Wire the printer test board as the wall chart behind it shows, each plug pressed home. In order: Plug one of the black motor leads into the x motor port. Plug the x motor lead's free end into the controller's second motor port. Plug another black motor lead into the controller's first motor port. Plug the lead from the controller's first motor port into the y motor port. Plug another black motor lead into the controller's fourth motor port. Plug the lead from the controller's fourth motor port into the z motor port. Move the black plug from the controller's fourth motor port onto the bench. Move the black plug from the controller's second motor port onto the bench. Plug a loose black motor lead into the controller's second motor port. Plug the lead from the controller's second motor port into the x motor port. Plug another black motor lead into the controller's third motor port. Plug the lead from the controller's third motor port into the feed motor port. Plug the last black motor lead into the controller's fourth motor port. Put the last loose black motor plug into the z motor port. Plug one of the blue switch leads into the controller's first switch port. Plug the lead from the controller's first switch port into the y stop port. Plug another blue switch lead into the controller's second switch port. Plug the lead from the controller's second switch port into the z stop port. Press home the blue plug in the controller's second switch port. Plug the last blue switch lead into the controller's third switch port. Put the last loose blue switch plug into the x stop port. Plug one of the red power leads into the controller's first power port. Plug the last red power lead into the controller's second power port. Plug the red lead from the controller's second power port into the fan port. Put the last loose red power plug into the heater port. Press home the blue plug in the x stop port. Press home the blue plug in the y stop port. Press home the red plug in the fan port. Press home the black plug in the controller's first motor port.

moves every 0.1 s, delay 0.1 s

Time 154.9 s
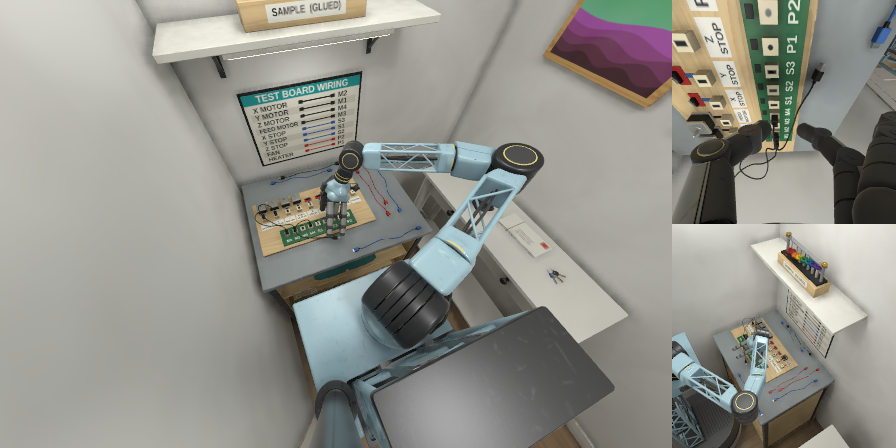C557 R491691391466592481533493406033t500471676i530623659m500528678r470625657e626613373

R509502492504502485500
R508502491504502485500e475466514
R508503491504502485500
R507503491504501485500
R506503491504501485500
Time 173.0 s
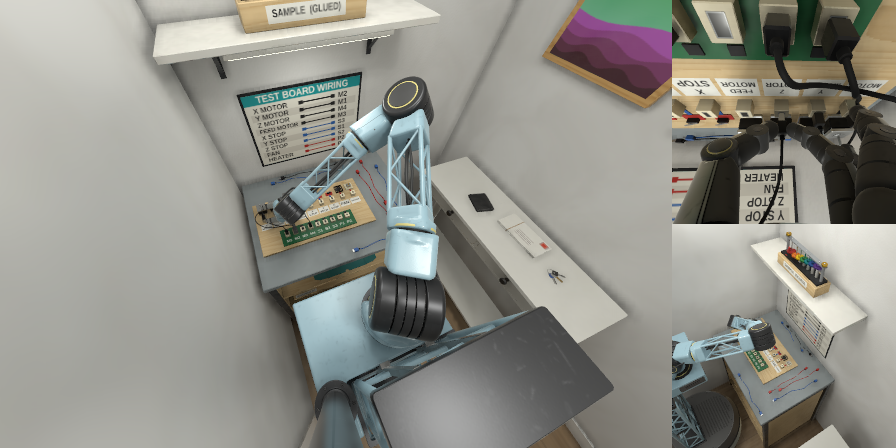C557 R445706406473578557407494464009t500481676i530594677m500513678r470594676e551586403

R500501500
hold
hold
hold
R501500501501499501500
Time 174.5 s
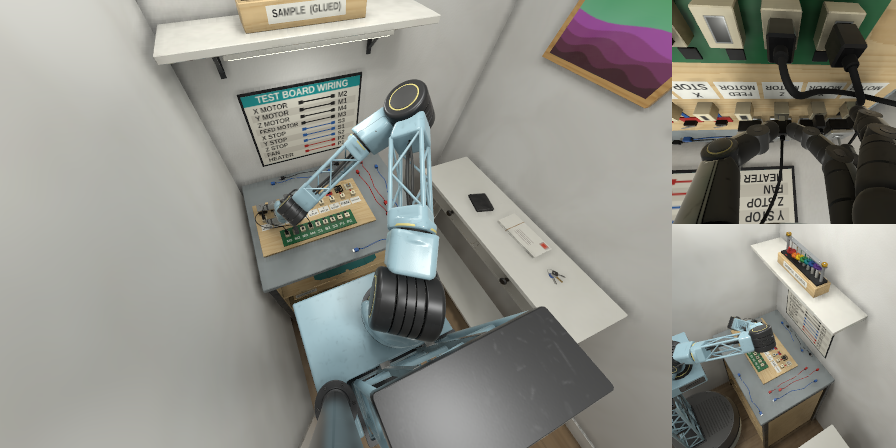C557 R445707406471577557407493463008t500481675i530594677m500513678r470594676e553587403

hold
R500503501t500519492i500502499m500471485r500502499
R500505501t500523489m500465480
R500506501t500523489i500501500r500501500
R499506500
R499506500i500499500r500499501
R499507501
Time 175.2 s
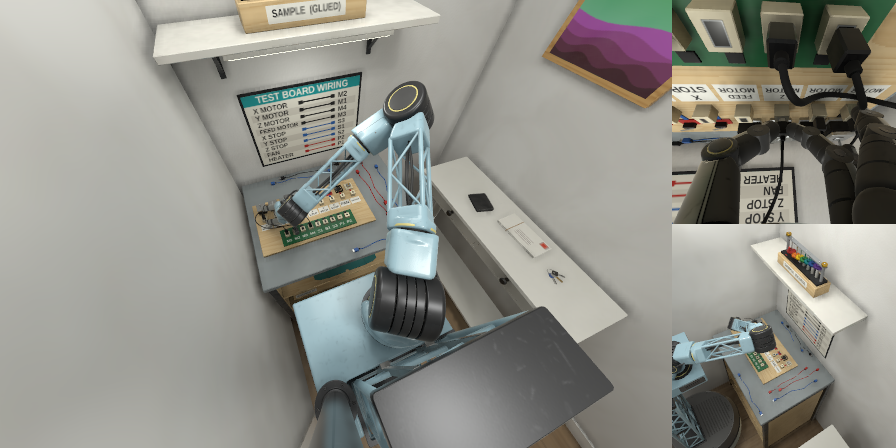C557 R445708407471577557407493463007t500482675i530596676m500512677r470596676e552588403

R499508501
R500508501
R499508501
R499506501500501499500
R500503501
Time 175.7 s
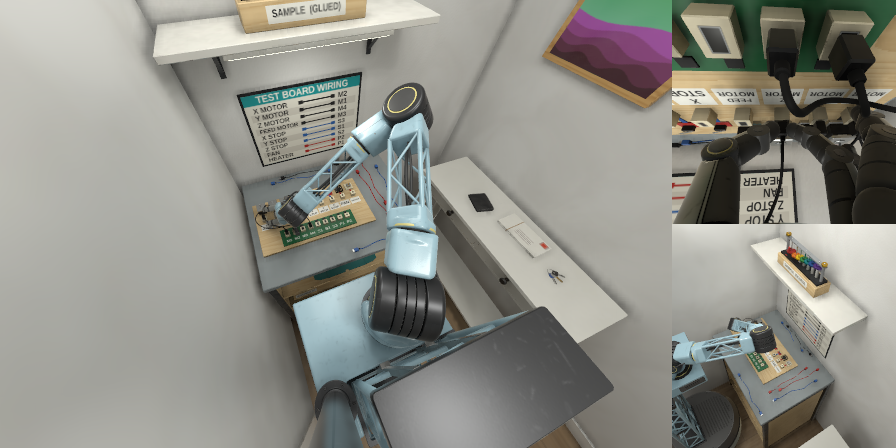C557 R445710407471577557407493463007t500482675i530595676m500512677r470596676e552590404

R500501501
R500499502
R499498502
R499498501
hold
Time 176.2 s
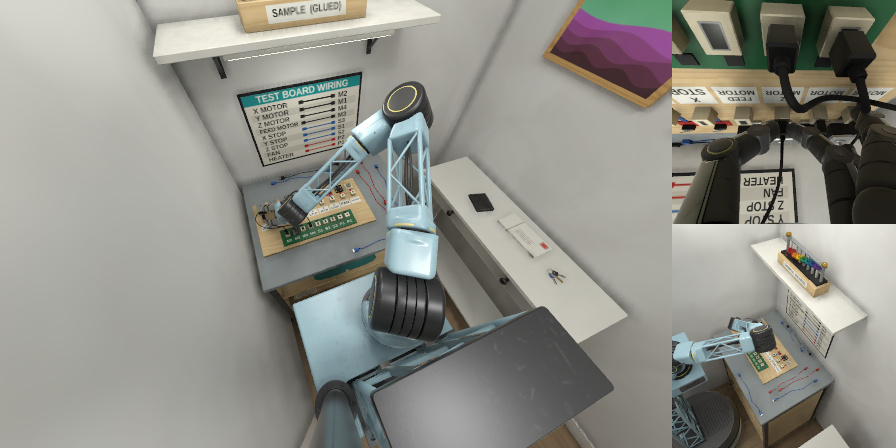C557 R445709407471577557407493463007t500482675i530595676m500512677r470596676e552589403

hold
R500500501t500520491i500502499m500468483r500502499
Rt500510496i500513494m500483492r500513493
R500500500t500499500i500519489m500502499r500517490
R501498499t500494501i500521486m500509501r500516490
R501493498t500494501i500520485m500509501r500519486e502498499
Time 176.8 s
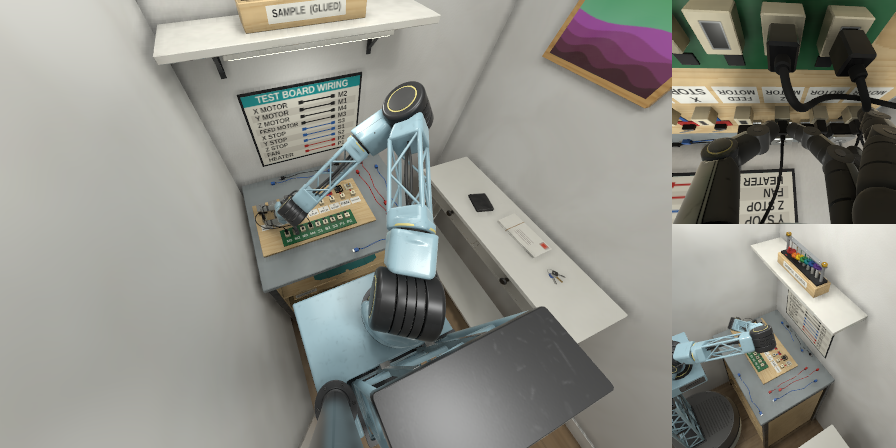C557 R445709407471577557407493463009t500481675i530606671m500514678r470606671e552589403

R501487496t500495501i500519485m500508501r500520484
R501477492t500498500i500514488m500502500r500514488
R501467488t500499500i500503497m500501500r500503497
R502463488t500498500i500497503r500498502
R502464489500500500500i500496504
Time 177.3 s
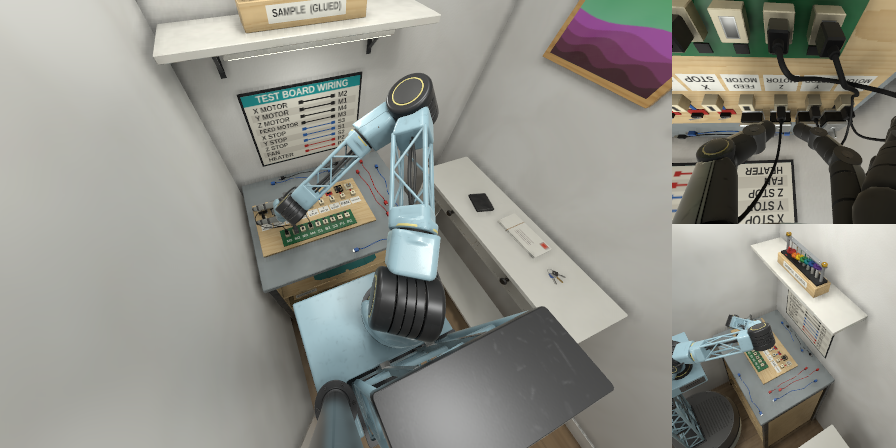C557 R446700404472577558407493463023t500476676i530629652m500523678r470627654e553581401

R501466490i500498502r500498502e507471486
R500465489i500501499
R500464488i500505496
R498470489i500514489
R497477491i500520484
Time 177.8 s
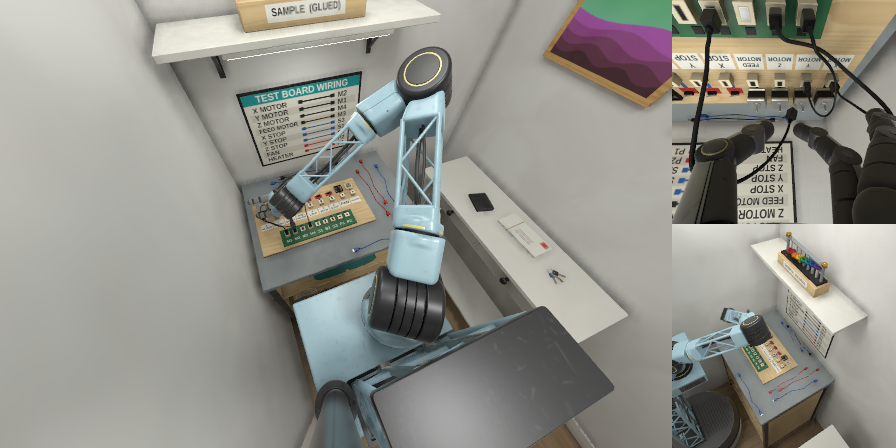C557 R447682399474576559406496465025t500474676i530606671m500523678r470624657e553563392

R498483493
Ri500516485
Ri500506495
Ri500500499
Ri500496504
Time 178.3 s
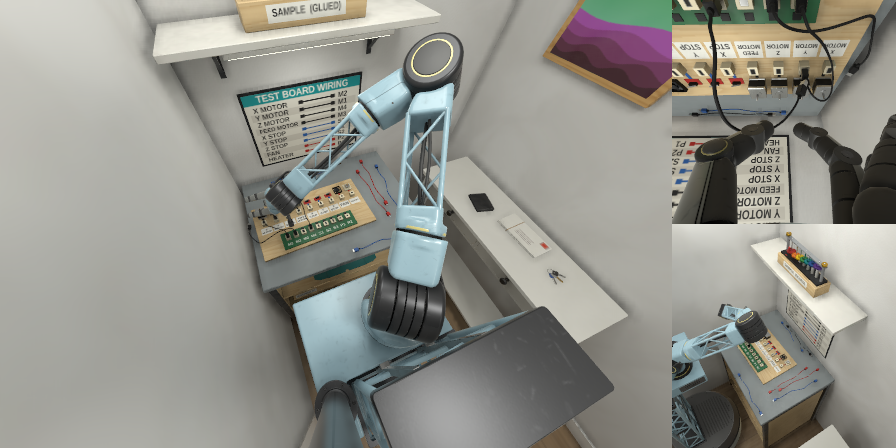C557 R446677397472577558407494464025t500474676i530629653m500523678r470625657e556560390

hold
hold
hold
hold
hold
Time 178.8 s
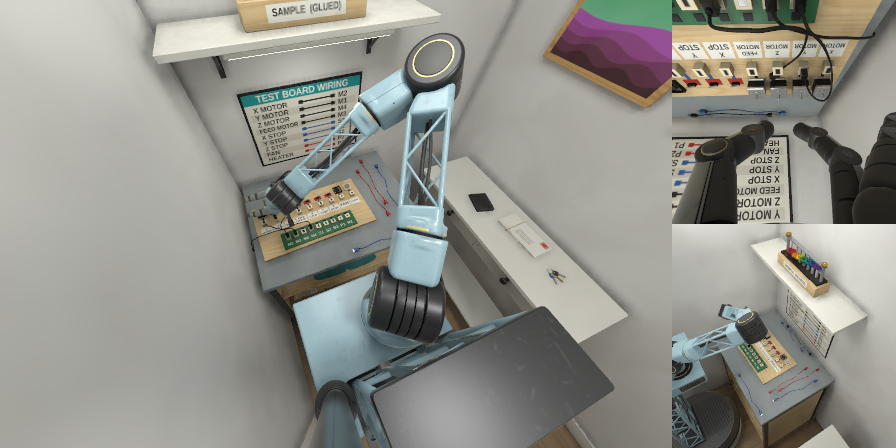C557 R446677397472577558407493463025t500474676i530625657m500523678r470625657e556560390

hold
hold
hold
hold
hold
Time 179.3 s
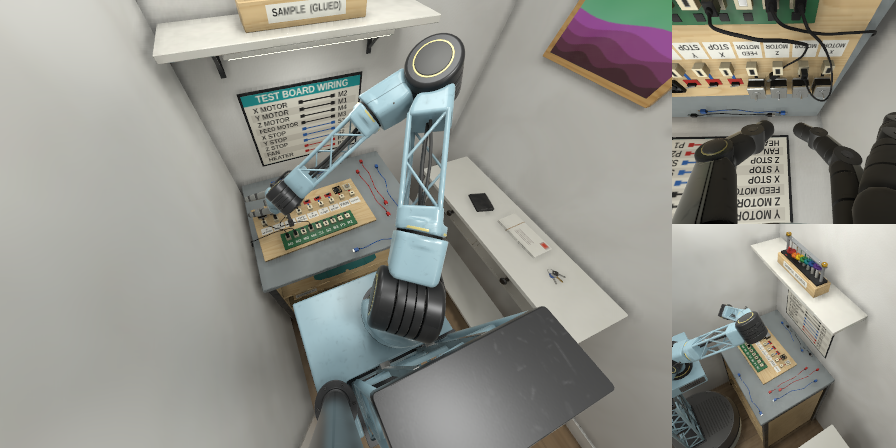C557 R446677397472577558407493463025t500474676i530625657m500523678r470625657e556560390

R501499500t500501500
R502497501500497500500t500499500m500502500e508500499
R503495501500494500500
R507493502500490499500
R510493502500486499500
